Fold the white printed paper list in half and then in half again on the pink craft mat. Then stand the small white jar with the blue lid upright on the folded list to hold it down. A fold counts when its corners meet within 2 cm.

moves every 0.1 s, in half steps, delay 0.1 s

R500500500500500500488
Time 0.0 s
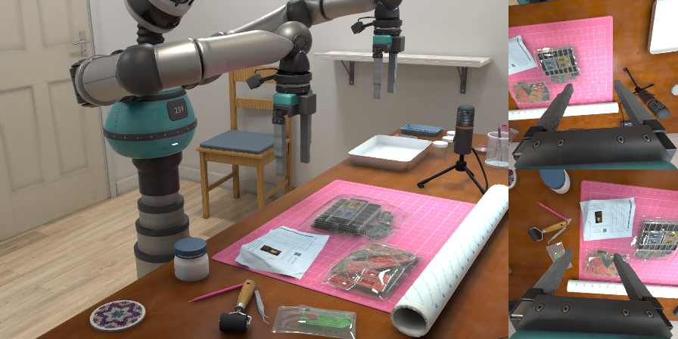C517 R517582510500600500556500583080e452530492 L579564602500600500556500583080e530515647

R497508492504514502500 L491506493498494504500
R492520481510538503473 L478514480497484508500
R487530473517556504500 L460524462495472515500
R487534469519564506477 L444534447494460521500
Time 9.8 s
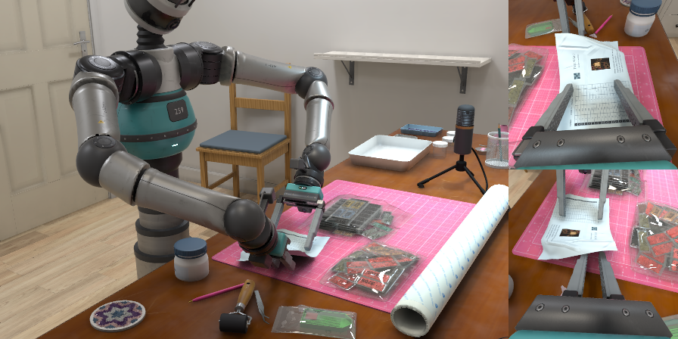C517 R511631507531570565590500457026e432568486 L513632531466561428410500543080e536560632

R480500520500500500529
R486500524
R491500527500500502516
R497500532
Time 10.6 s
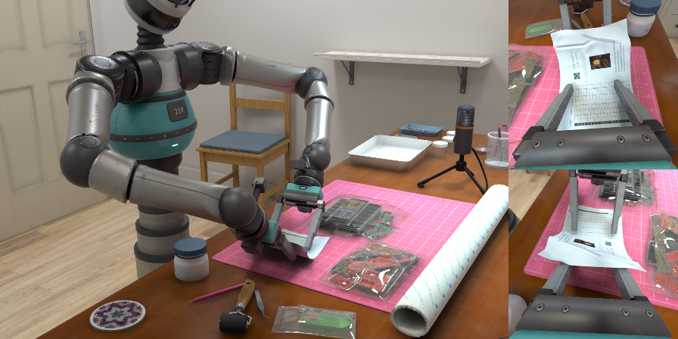C517 R508630519530570565590501457064e426567485 L513632531466561428410500543080e536560632

R513486527494500503503
R515488527490500505503
R515490527488500505500
R513496527485500508497
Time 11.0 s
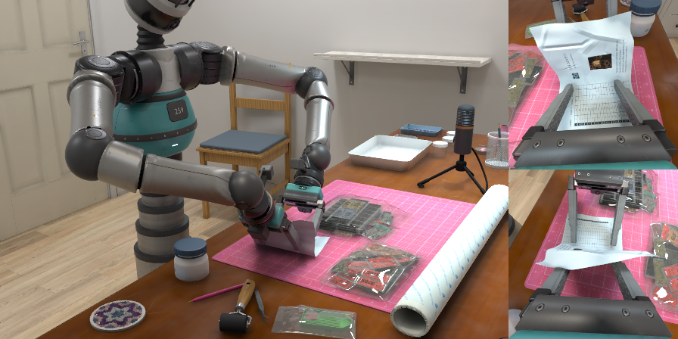C517 R511627526528575560590500457067e429563484 L513632531466561428410500543080e536560632

R513502527481500510500
R515508527477500512500
R512514521477500510500
R507510511485500508500
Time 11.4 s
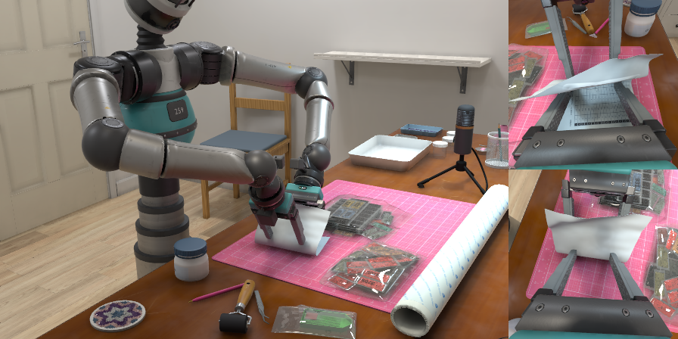C517 R513628531523584549590501457064e436560485 L513632531466561428410500543080e536560632

hold
R500500500500500500503
R500500500502500500503
R500500500500500500497
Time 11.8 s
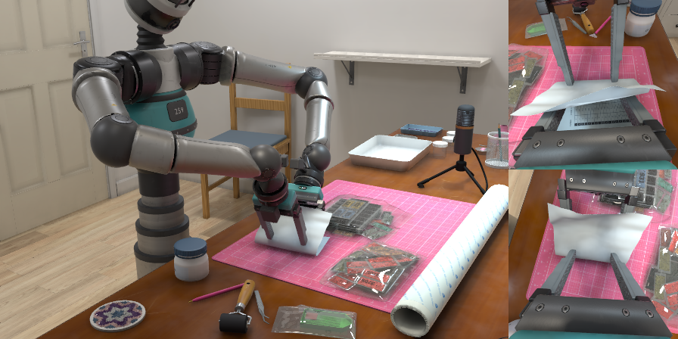C517 R514629532521587545590501457067e439559486 L513632531466561428410500543080e536560632

hold
hold
hold
R500502500500496498500
R498502500499494494500
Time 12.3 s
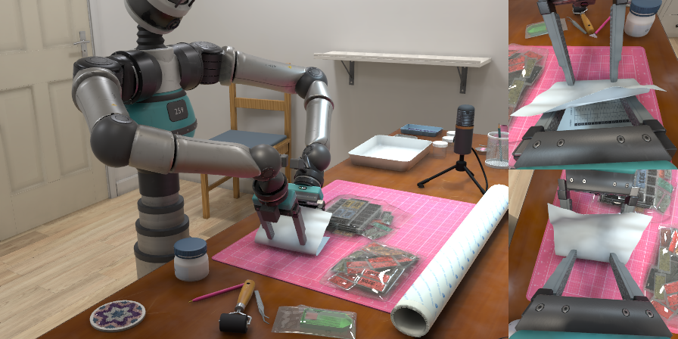C517 R514629532521587545590500457064e439559486 L513632531466561428410500543080e536560632

R498500500497492494503
R498500500497492494500
R500500500497492494500
R498502500498492496497
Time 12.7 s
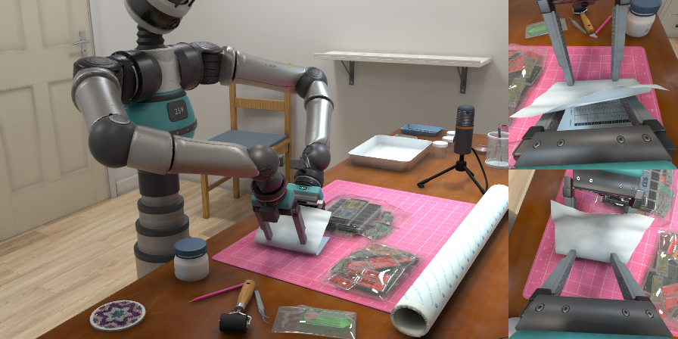C517 R513629532522587545593495463067e438559486 L513632531466561428410500543080e536560632

hold
hold
hold
hold
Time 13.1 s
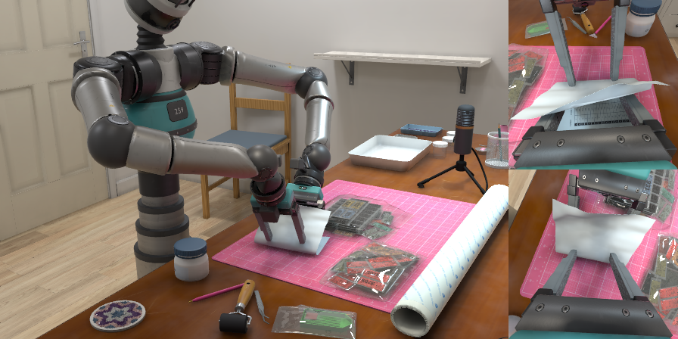C517 R513629532522587545594494465064e438559486 L513632531466561428410500543080e536560632

hold
R500500500500500500503
hold
R500500500500498498500
R500500502498496496497
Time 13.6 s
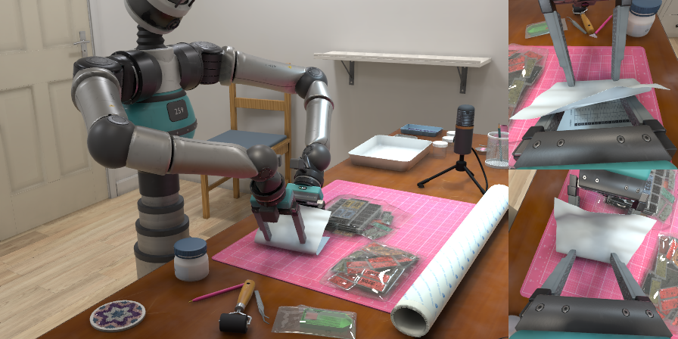C517 R513629532522587545594493466067e438559486 L513632531466561428410500543080e536560632

R498498502497492494500
R498498502497492494500
R498500502498494496500
hold
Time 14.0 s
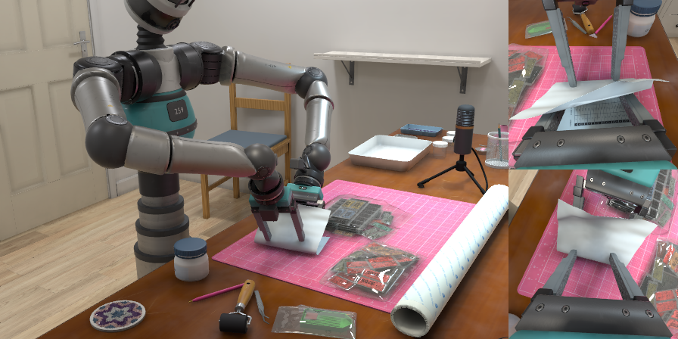C517 R513629533523587544595489470064e437559485 L513632531466561428410500543080e536560632

R500500500
R500500500500500500503
R500500500500500500503
R500500500500500500497
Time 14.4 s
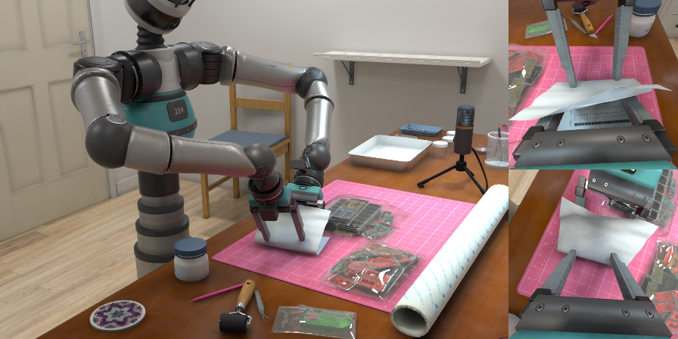C517 R512629533523587544595489471067e437559485 L513632531466561428410500543080e536560632

hold
hold
hold
R500500502502506504500
R500498504505512508500
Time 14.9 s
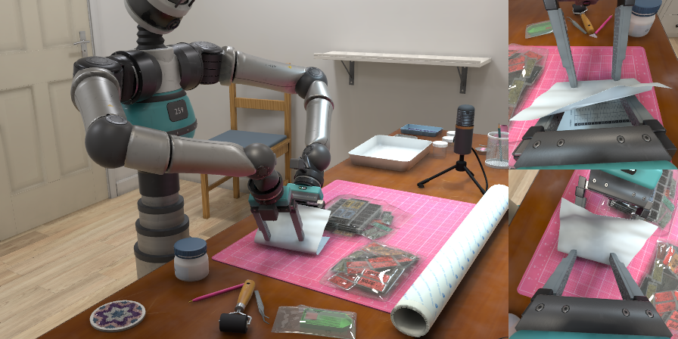C517 R512629533523587544595489471064e437559485 L513632531466561428410500543080e536560632

R500498502503508506503 L502502504
L505498508
R500500500500500500497 L508492517502500498500
L513486529504500498500
